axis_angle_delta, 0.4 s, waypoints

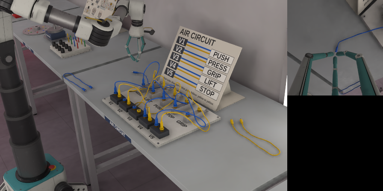R 622 -230 78, -2 14 -99, -99 -13 0, 9, tips 0 -12 198, 10 5 198, -8 5 198. Base. Camera -545 -1766 902, 54 69 -48, 76 -64 -7

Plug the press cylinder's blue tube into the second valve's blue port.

position: -0.6 -0.2 -4.6; rotation: 0.00 0.00 1.00 15.8; gripper: 1.6; thumb: 0.0 -0.2 0.1; index: 0.3 0.2 0.2; middle: -0.4 0.3 0.2
base: 0.0 0.0 0.0
